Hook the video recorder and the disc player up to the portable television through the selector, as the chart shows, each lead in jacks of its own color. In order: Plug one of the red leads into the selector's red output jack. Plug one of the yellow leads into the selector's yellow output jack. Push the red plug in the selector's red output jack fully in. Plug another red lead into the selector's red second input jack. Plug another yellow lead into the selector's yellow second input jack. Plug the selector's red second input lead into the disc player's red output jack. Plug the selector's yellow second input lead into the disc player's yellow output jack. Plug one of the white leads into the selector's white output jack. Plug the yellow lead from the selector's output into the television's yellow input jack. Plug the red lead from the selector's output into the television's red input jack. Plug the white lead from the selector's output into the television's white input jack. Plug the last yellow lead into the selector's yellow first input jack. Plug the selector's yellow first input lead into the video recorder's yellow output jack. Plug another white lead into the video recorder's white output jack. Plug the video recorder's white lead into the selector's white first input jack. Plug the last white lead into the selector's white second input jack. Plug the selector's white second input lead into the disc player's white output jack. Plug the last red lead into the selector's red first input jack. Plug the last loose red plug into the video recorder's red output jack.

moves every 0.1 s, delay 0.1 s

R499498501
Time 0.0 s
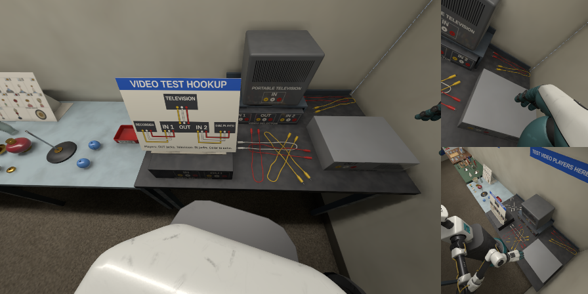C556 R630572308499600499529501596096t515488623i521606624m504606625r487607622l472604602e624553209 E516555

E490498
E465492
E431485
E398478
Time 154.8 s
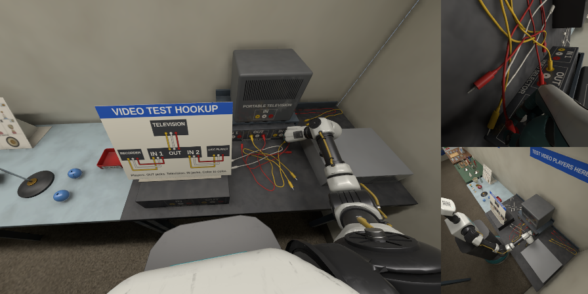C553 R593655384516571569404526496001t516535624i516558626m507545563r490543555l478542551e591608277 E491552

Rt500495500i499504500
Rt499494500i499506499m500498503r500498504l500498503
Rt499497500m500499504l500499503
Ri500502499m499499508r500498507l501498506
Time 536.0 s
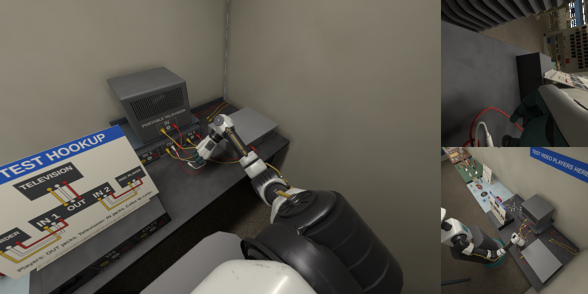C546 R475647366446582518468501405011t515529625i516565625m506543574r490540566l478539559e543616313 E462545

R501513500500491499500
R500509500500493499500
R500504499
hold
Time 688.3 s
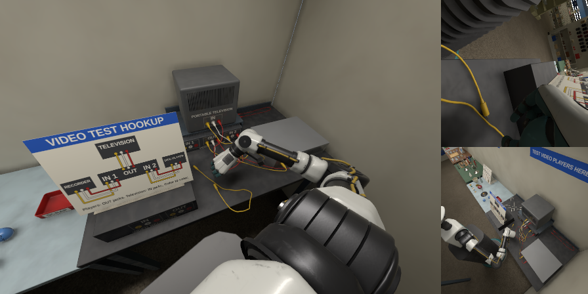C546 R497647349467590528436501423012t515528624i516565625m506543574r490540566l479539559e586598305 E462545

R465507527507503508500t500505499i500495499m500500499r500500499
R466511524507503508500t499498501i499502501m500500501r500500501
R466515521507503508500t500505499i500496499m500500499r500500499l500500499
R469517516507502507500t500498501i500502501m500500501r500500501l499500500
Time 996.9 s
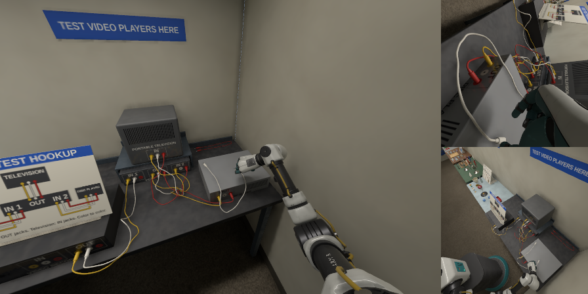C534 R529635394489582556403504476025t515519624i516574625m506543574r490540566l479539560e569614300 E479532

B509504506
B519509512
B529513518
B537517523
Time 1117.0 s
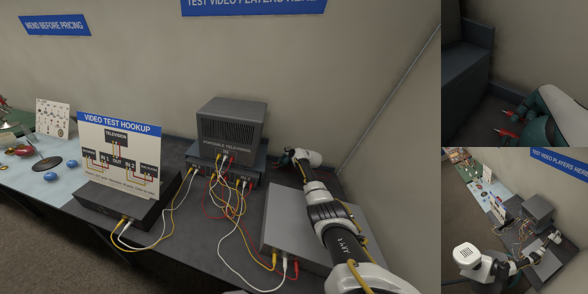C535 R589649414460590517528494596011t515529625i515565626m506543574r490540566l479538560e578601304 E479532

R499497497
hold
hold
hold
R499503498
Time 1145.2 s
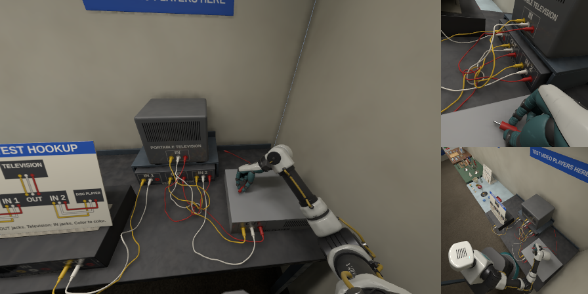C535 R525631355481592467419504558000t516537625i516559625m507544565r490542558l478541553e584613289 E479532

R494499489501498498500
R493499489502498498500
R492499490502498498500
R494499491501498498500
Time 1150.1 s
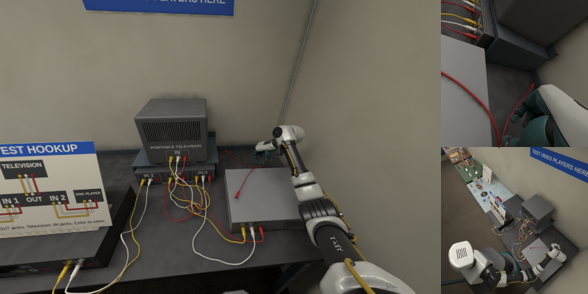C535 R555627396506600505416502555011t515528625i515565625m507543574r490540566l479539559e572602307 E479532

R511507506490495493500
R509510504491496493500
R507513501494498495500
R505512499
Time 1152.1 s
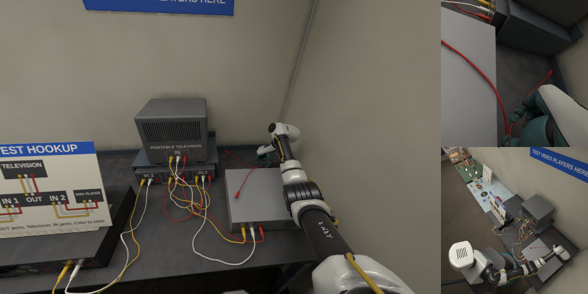C535 R561636398516598491414518548011t515528625i515565625m507543574r490540566l479539559e562594316 E479532

R501509497
R500506498500500500500
R500503498
hold
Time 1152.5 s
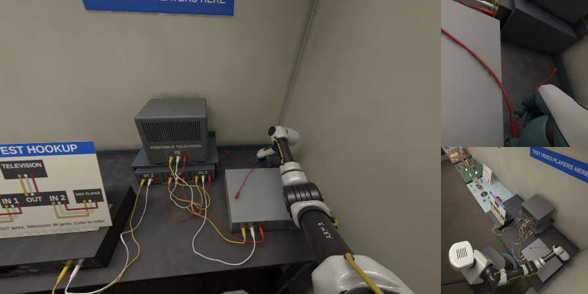C535 R562641398516598491414518547011t515528625i515565625m507543574r490540566l479539559e561595316 E479532

hold
hold
Rt500506500i500495500
R499498498
Rt500506500i501494500
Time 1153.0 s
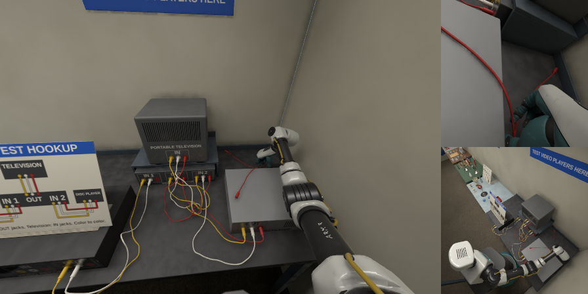C535 R562641398516598491414518547007t515531625i515563626m507543574r490540566l479539559e561595316 E479532

Rt500506500i501494500
Rt500506500i501495500
Rt500506500i500494500
Rt500506500i500494500
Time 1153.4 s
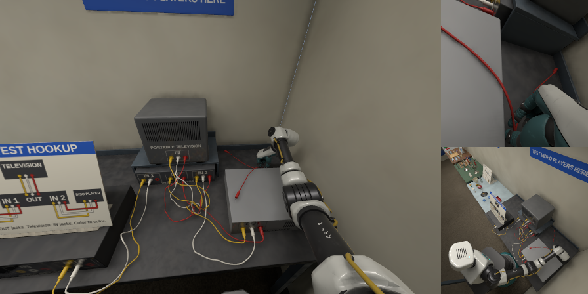C535 R562641398516598491414518547000t515539625i516556626m507543574r490540566l479539559e561595316 E479532

Rt500507500i501494499
Ri501493498
Rt500506497i501494498
Rt501514495i502486495m500500498r500500497l500500498
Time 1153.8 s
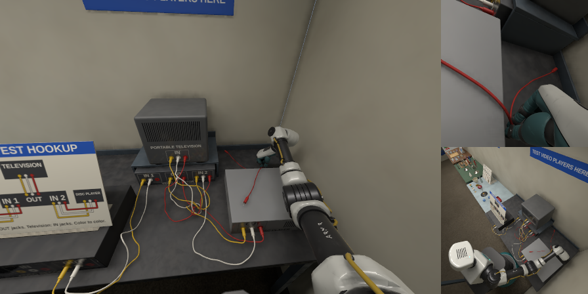C535 R562641398516598491414518547000t515542626i516552626m506544574r490540566l479539559e561595316 E479532

Rt502520492i504480491m500500497l501500497
Rt502522492i504481491m500500497r500500497
Rm500500497r500500497l501501497
R500497498m500500497r500500497
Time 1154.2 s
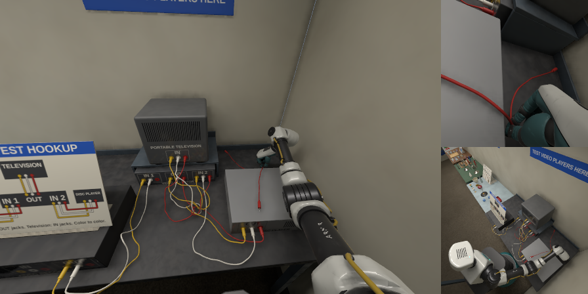C535 R561641398516598491414518547000t515543625i517550625m507544571r490540563l479539557e561595316 E479532

R500491498m500500497r500500497l500500498e499491501
R500482498m500500497r500500497l500500498e499480501
R499473498m500500497l500500498e497470501
R499471498m500500497r500501497l500501498e497467501
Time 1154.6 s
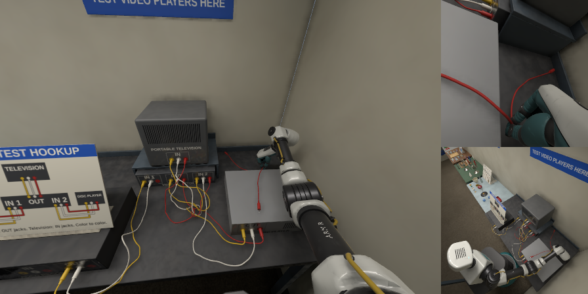C535 R561640399516598491414518547000t515544625i517550625m507544567r490540559l479540553e561596317 E479532

R499473498m500500497l500501498e497468502
R499479498e497471502
R499487498m500501498r500501499l500501499e496473501
hold
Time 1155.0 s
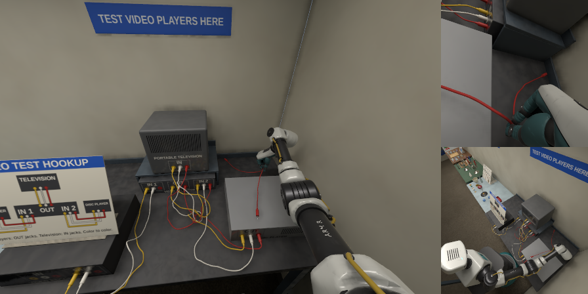C534 R560640402516598491414518547000t515544625i517550625m507544564r490541557l478541551e559594320 E479532

Rr500502499
R499501497
hold
Rr499501500
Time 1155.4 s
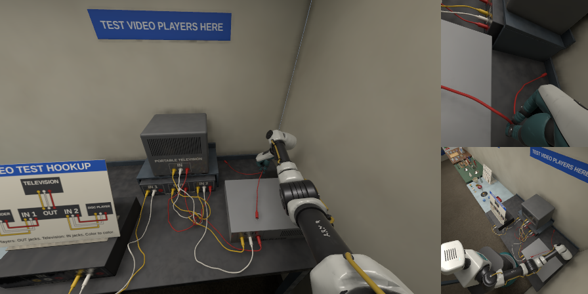C534 R560643402516598491414518547000t515544625i517550625m507545563r490543556l478542551e558592320 E479532

R499496498
R498491498
R497485500501500501500
R495479501
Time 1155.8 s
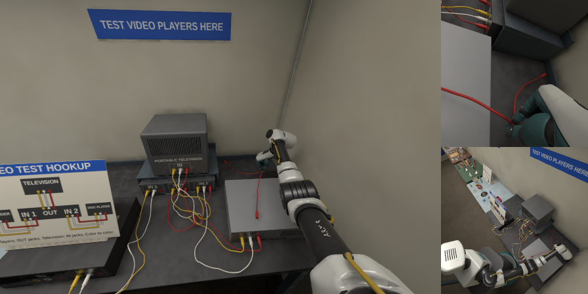C534 R559641402515598491414518547000t515544625i517550625m507545563r490543556l478542551e558592320 E479532

R494475501501500502500
R493471500501499502500
R494469500502499502500
R494468500502500502500
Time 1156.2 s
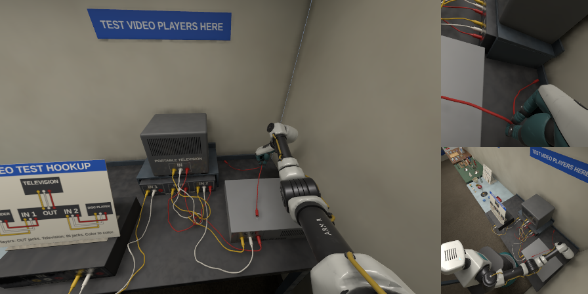C534 R557632403513599492413515547000t515544625i517550625m507545563r490543556l478542551e558590321 E479532

R493468501502500502500
R493467501502499502500
R492468500503499502500
R492469500503499502500
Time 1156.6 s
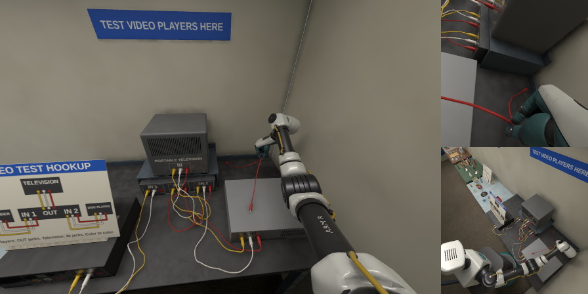C534 R555620405511599495412512546000t515544625i517550625m507545563r490543556l478542551e558588322 E479532

R492469500503499502500
R492468501503499502500
R492469501504499502500
R492468500504499503500
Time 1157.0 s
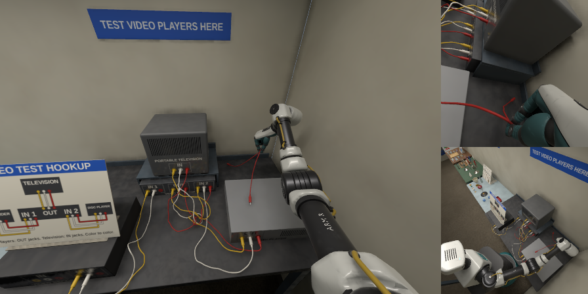C534 R552608406508600500411507546000t515544625i517550625m507545563r490543556l478542551e558585323 E479532

R492469500504499503500
R493471500504499502500
R494475499503500502500
R496481498502500501500
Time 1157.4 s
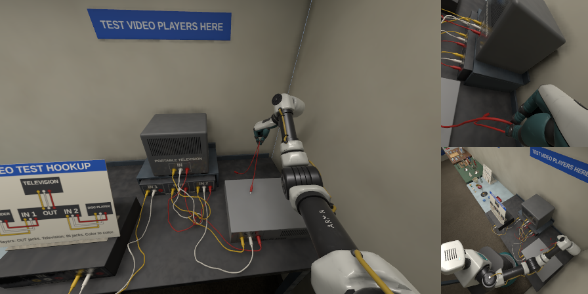C534 R549597407505600506411502545000t515544625i517550625m507545563r490543556l478542551e558581324 E479532

R498485498502500501500
R498491498
R499495498
hold
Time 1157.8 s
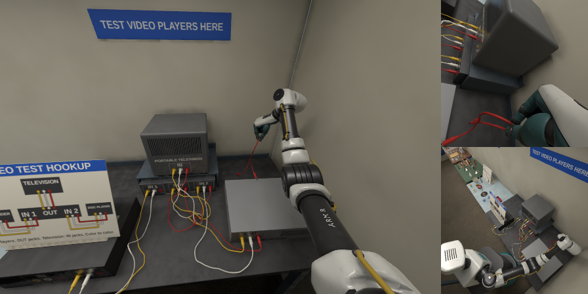C534 R548593407504600508411500545000t515544625i517550625m507545563r490543556l478542551e558580325 E479532

hold
hold
hold
hold
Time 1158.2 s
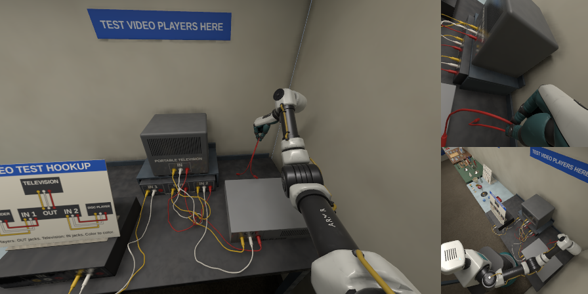C534 R548593407503600508411500545000t515544625i517550625m507545563r490543556l478542551e558580325 E479532

hold
hold
hold
R498491499502500500500
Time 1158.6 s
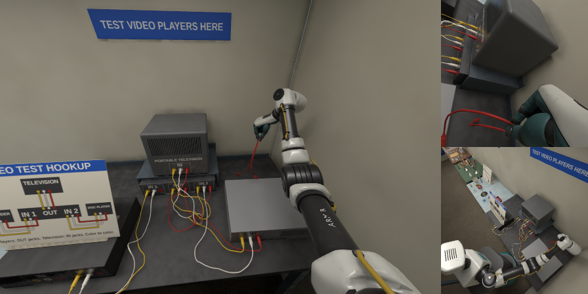C534 R548593407503600508411500545000t515544625i517550625m507545563r490543556l478542551e558580325 E479532

R497483499503500501500
R496474499505500502500
R496470498506500502500
R496465498507499502500
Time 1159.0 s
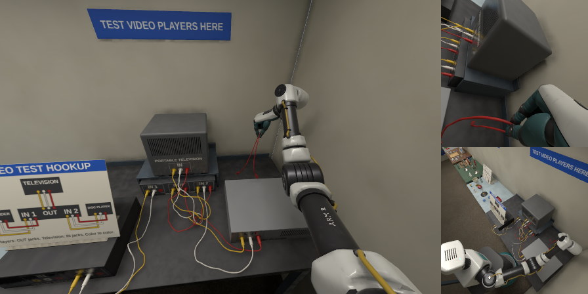C534 R547586407502599512411496545000t515544625i517550625m507545563r490543556l478542551e558578325 E479532

R496462497507499503500
R497461497507500503500
R497460496508501503500
R497461496508500503500
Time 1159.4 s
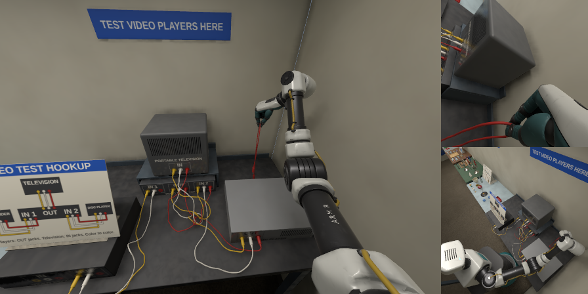C534 R546572407498598522411489544000t515544625i517550625m507545563r490543556l478542551e558575326 E479532

R498461495508500503500
R499462494508501503500
R499462493508501503500
R500462493508500503500
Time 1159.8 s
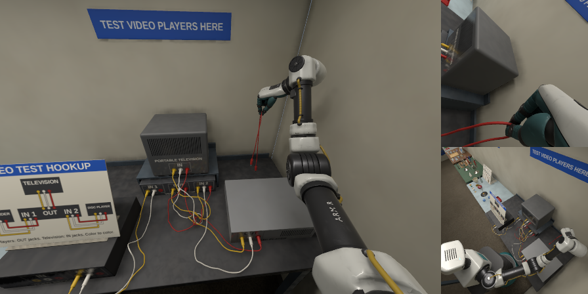C534 R545557407495594533412480543000t515544625i517550625m507545563r490543556l478542551e559571326 E479532

R500462493507500502500
R500462491507501502500
R500463489507501502500
R502467488507501502500
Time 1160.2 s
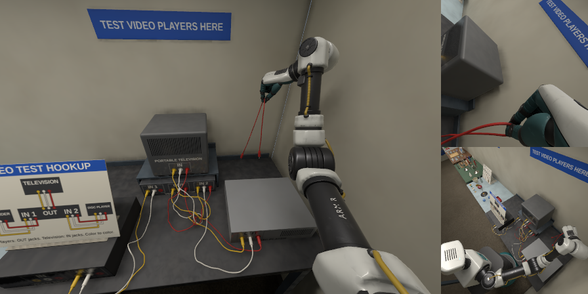C534 R545543404492590542413473541000t515544625i517550625m507545563r490543556l478542551e560565327 E479532

R503472489506501502500
R503478491504501502500
R502483493503500501500
R500491495
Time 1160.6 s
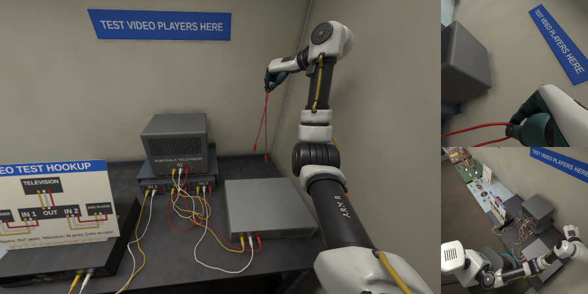C534 R547532401490587549414468540000t515544625i517550625m507545563r490543556l478542551e561562327 E479532

R499496497501500500500
hold
hold
hold
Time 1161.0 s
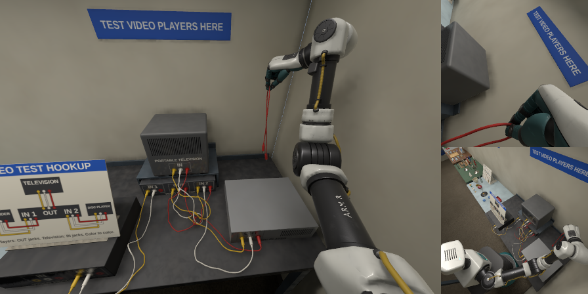C534 R547531401490586550414467540000t515544625i517550625m507545563r490543556l478542551e562562327 E479532

hold
hold
hold
hold
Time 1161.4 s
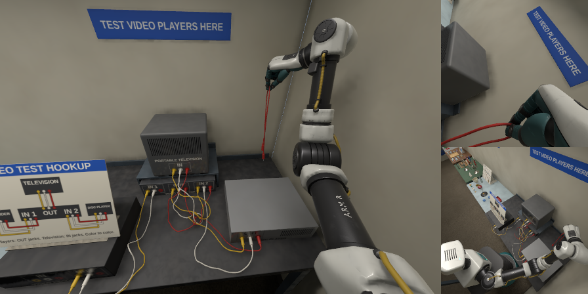C534 R547531401490586550414467540000t515544625i517550625m507545563r490543556l478542551e562562327 E479532

hold
hold
hold
B500502500
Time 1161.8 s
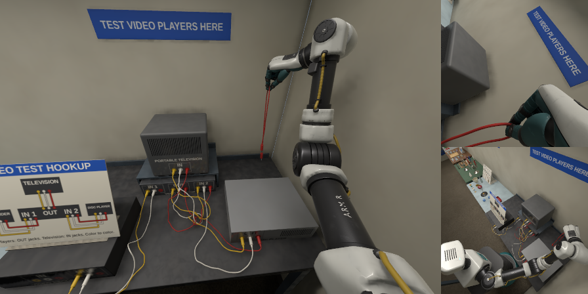C534 R547531401490586550414467540000t515544625i517550625m507545563r490543556l478542551e562562327 E479532

B499506500
B497513500
B496521500
B494529500
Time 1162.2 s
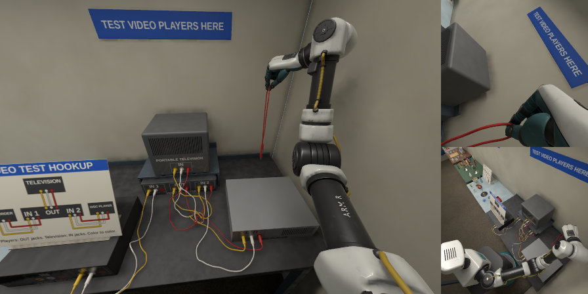C534 R546532401490586550414467540000t515544625i517550625m507545563r490543556l478542551e561562326 E479532

B493536500
B492542500
B491548499
B490553499
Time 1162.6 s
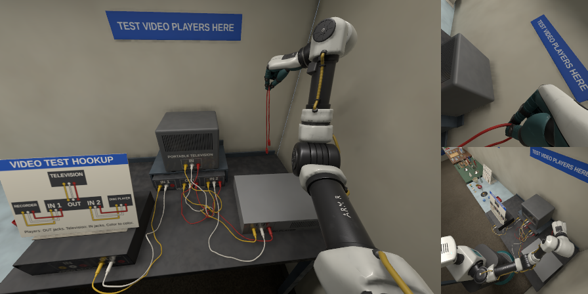C534 R546531400490586550414467540000t515544625i517550625m507545563r490543556l478542551e563562328 E479532

B489558500
B488562500
B487565500
B487568499
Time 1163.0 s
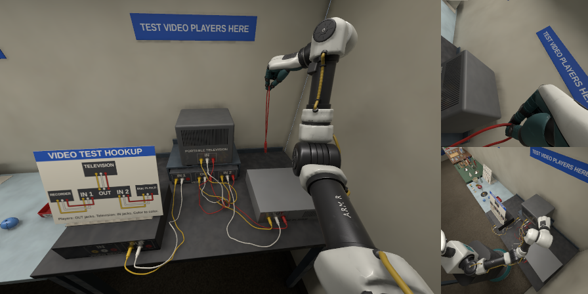C534 R546531401490586550414467540000t515544625i517550625m507545563r490543556l478542551e564562328 E479532

B487569500
B487571500
B487569500
B486569499
